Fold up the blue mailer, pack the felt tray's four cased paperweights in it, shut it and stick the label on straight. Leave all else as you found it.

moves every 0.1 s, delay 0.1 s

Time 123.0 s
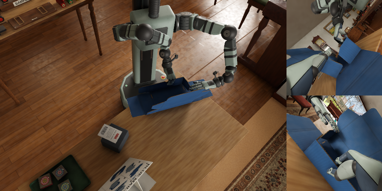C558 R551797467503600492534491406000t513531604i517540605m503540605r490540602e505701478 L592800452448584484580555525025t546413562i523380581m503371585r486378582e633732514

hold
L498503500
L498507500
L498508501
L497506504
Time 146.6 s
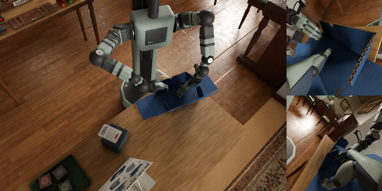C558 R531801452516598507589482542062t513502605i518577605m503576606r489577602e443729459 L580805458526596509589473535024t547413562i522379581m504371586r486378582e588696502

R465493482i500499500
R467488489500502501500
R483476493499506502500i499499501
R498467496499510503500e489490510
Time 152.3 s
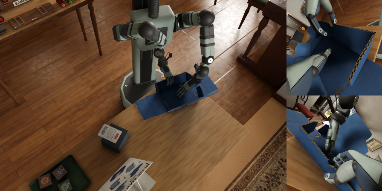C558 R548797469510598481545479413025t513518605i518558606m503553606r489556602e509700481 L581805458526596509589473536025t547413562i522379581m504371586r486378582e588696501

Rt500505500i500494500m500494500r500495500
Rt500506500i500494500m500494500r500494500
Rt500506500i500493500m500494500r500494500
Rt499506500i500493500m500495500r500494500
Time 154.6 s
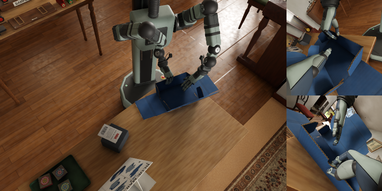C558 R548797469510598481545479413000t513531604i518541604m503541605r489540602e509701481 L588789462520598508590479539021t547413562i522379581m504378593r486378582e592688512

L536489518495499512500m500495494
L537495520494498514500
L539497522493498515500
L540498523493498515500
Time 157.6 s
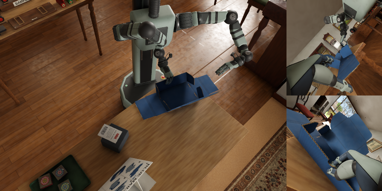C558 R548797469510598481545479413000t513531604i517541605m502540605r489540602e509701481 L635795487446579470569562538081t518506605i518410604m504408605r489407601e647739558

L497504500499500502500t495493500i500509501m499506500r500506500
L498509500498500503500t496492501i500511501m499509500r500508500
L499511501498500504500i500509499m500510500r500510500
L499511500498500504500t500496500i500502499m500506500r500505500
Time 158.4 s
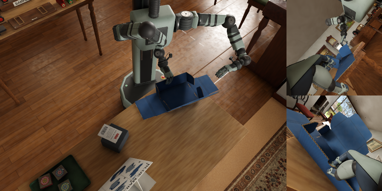C558 R548797469510598481545479413000t513531604i517541605m502540605r489540602e509701481 L634802486440573467564569535062t513498605i518425605m503423605r490423602e647750560

Rt504537477i498481489 L499508500498500503500t500499500i500499500m500501500
L498508500498500503500
L498508500498500503500i500495500
L498512500498500504500
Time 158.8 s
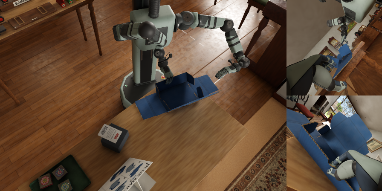C558 R548797469510598481545479413000t512531604i518541605m502540605r489539602e509701481 L634806486437569464560572534055t513494605i518426606m503425605r490424602e646757559

L498518500497500505500
L497522500496500506500
L495528499496500507500
L492533497497500506500
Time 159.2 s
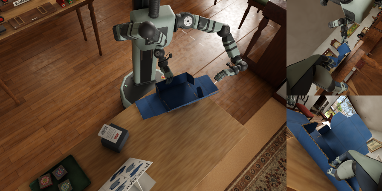C558 R548797469510598481545479413000t512531604i518541605m502540605r489540602e509701481 L634813486432562462555578530059t513496605i518425606m503425605r490424602e643768558

L487525494498500504500
L483511492498500502500
L481503491
L481500492
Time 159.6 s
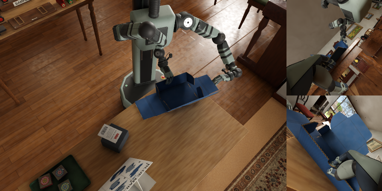C558 R548797469510598481545479413000t512531604i518541605m502540605r489539602e509701481 L629823484428556459549583527059t513496605i518425606m503425605r490424602e639780553

L487499495
hold
hold
hold
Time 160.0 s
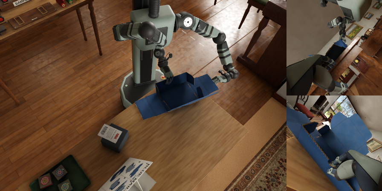C558 R548797469510598481545479413000t512531604i518541605m502540605r489539602e509701481 L624823481428556459549583527059t513496605i518425606m503425605r490424602e639778553

hold
hold
L499498499
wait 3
L500490499
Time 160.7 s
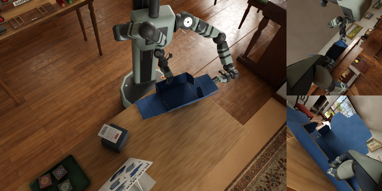C558 R548797469510598481545479413000t512531604i518541605m502540605r489539602e509701481 L624823481428556459549583527059t513496605i518425606m503425605r490424602e639778553

L500481497500501500500
L499478497
L497478498
L497478499
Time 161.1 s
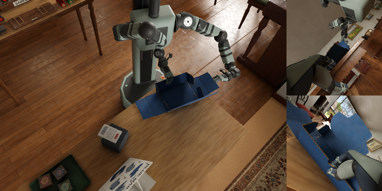C558 R548797469510598481545479413000t512531604i518541605m502540605r489539602e509701481 L624817480427556460549583526059t513496605i518425606m503425605r490424602e641774554

L496477498
L494477498500501500500
L492478498m500499500
L491478497
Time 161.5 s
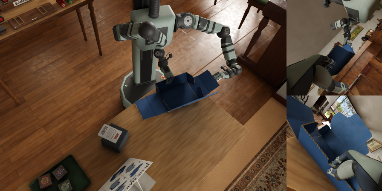C558 R548797469510598481545479413000t512531604i518541605m502540605r489539602e509701481 L622808479427556460549583526059t513496605i518425606m503426605r490424602e644767556

L490477496
L488478496
L487479495m500498500
L485480494
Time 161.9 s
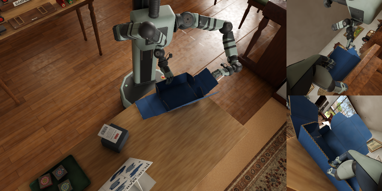C558 R548797469510598481545479413000t512531604i518541605m502540605r489539602e509701481 L618798478427556461549583526059t513497605i518425606m503426605r490424602e646759558

L483480494
L481482493
L481484492
L480486492
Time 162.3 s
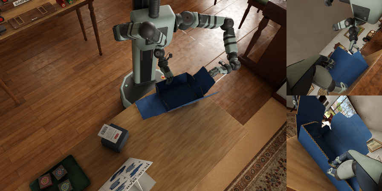C558 R548797469510598481545479413000t512531604i518541605m502540605r489539602e509701481 L612790475427556461549583526059t513497605i518425606m503425605r490424602e647754560

L478488491
L478492490500500499500e500503497
L478495490m500501500
L479498491501500498500
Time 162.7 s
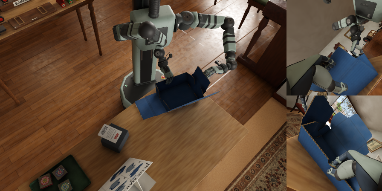C558 R548797469510598481545478413000t512531604i518541605m502540605r489539602e509701481 L603785471427556461550583526059t513497605i518426606m503424605r490424602e647753560

L480499491501500498500
L481501493502500497500
L484503494502500497500
L487503495501500498500
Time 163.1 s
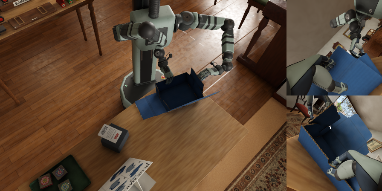C558 R548797469510598481545478413000t512531604i518541605m502540605r489539602e509701481 L594785467429559462552581528059t513497605i517425605m503425605r490424602e647754557

L490503496501500498500
L494502498
hold
hold
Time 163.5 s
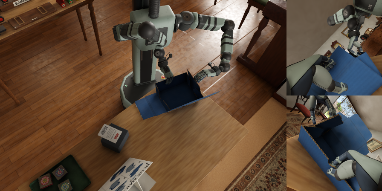C558 R548797469510598481545478413000t512531604i518541605m502540605r489539602e509701481 L591787465430561463554579529060t513497605i517424605m503425605r490424602e647754555

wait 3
Li501501500
L499499500
L502495500500501499500
L505490499500503499500
L503487499500503499500
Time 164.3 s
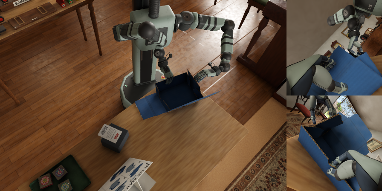C558 R548797469510598481545478413000t512531604i518541605m502540605r489539602e509701481 L591786465430562463554579529059t513497605i518426605m503425605r490424602e647754555

L499487499501502498500i500500499
Rm502487493r502494497 L495492499502501496500
L492497497503500494500i499499500
L490501496504500492500i499498500
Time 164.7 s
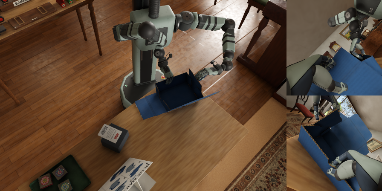C558 R548797469510598481545478413000t512531604i518541605m503540605r489539602e509701481 L592781465431564466558577528058t513497605i518427605m503425605r490424602e647752554

L490503496504500492500
L491503497504500492500
L492503498504500492500
L494503498503500493500i500500501
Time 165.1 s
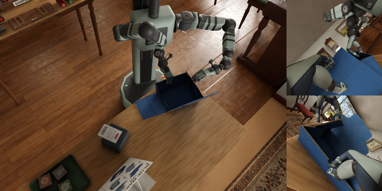C558 R548797469510598481545478413000t512531604i518541605m504540606r490540602e509701481 L588783463439573470566568532059t513497605i517424605m503425605r490424602e647751552

L496503499502500495500
hold
hold
Lt500502500m500498500r500499500
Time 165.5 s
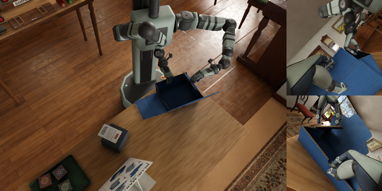C558 R548797469510598481545478413000t512531604i518541605m504540606r490540602e509701481 L587784463444578473571562534060t513497605i517422605m503425605r490424602e647749550

L498503499t500505500i500498500m500495500r500495500
L498505499500501500500t500507500i501495500m500493500r500493500
L498506499i501495500r500495500
L499506499500502501500m500496500
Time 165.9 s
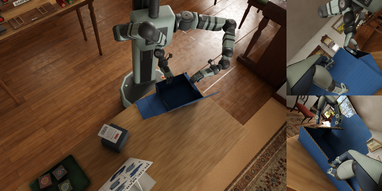C558 R548797469510598481545478413000t512531604i518541605m504540606r490540602e509701481 L587785463444578473571562534068t513501605i517420605m503421605r490420602e647750549

L500506500m500497500
L501505500500501500500i500501500
L502504501500501499500
L502504501m500502501
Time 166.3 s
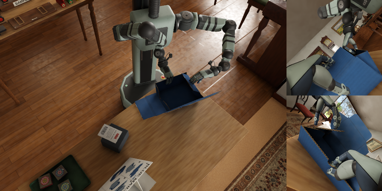C558 R548797469510598481545478413000t512531604i518541605m504540606r490540602e509701481 L587787463442577474570563532075t513504605i518417605m503415605r489418602e647751548

L501503501m500504501
Lm500505501
Lm500506501
hold
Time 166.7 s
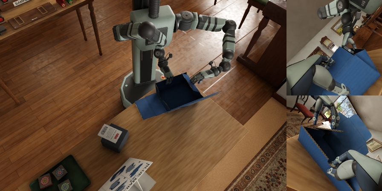C558 R548797469510598481545478413000t512531604i518541605m504540606r490540602e509701481 L588788463442577474571563531075t512504605i518418605m503415605r489418602e647751548

Lm500506500
L497500500
L494498499501500498500m500505500
L491496498502500496500
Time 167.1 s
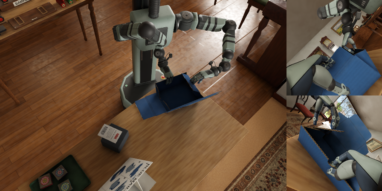C558 R548797469510598481545478413000t512531604i518541605m504540606r490540602e509701481 L588788463443578474571563531073t512504605i518418605m503418605r489418602e647751548

L490496497502500496500
L489498497502500496500
L487499496502501495500m500497501
L487502496503501493500m500495501
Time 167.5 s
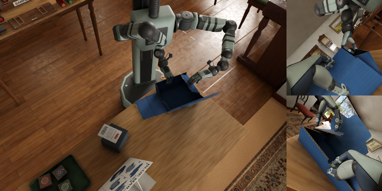C558 R548797469510598481545478413000t512531604i518541605m504540606r490539602e509701481 L584787462447581476574558533071t512504605i518418605m503423605r489418602e647749546

Rt505537476i498482489m501488492r501495497 L491506497504500492500m500495501e498500489
L496507499503500494500m501495501
L503504502501500498500m500496500
L507501504499500501500m501497500
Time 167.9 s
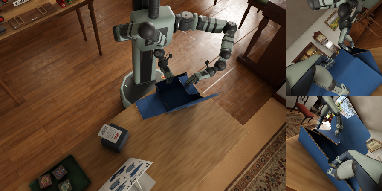C558 R548797469510598481545479413000t512531604i517541604m503540605r490540602e509701481 L582789461454587480579550535073t512504605i518418605m503418606r489418602e646749542

L508500504498500503500
L508500504498500504500
L506499503499500503500m500503500
L504500502500500502500m500504500
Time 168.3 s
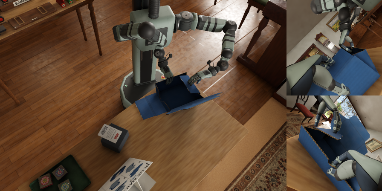C558 R548797469510598481545479413000t512531604i517541604m503541605r490540602e509701481 L586788462450584477577555533076t512504605i518418605m504414605r489418602e646749546

L501500501m499505500
hold
Lm499505500
hold
L501500501500500500500
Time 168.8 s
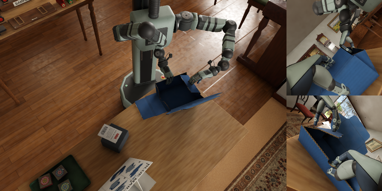C558 R548797469510598481545479413000t512531604i517541604m503541605r490540602e509701481 L586788463449583477576556533074t512504605i518418605m503417605r489418602e647750547

L503498502499500502500m500504501
L505498502498500503500
L506498502498500504500
L506499502498500504500m501502500
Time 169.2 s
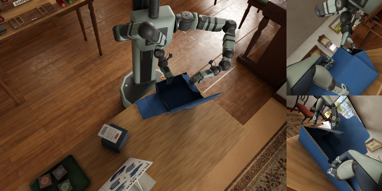C558 R548797469510598481545479413000t512531604i517541604m503541605r490540602e509701481 L588787463446581476574559532073t512504605i518418605m503419605r489418602e647750548

L506500503498500504500
L505500503499500503500
L503500502499500503500m500499500
L501500501499500502500
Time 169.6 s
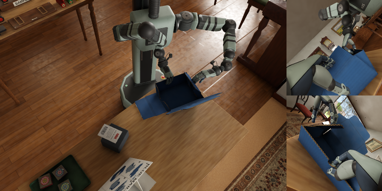C558 R548797469510598481545479413000t512531604i517541604m503541605r490540602e509701481 L591787464441577474570564531072t512504605i518418605m504420605r489418602e647751550

L500500501
Lm500499500
hold
Lm500498500
L500498500500500501500
